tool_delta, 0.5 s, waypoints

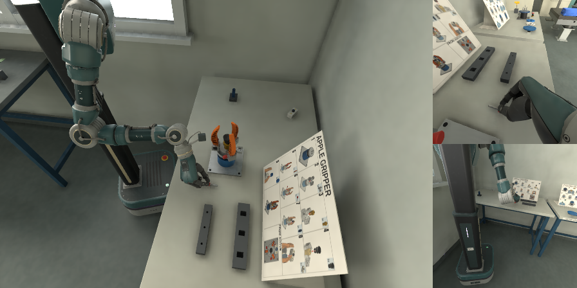R -44 819 444, 55 83 0, -18 12 -98, 0, tips 17 40 124, 17 51 125, 6 44 67, -10 41 60, -21 40 55. Base. Camera 1653, -1 79 61, 100 1 0

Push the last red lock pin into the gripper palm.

R499497501493500496500t499493500i499509501m500500504r500499502l500500503 B500500500
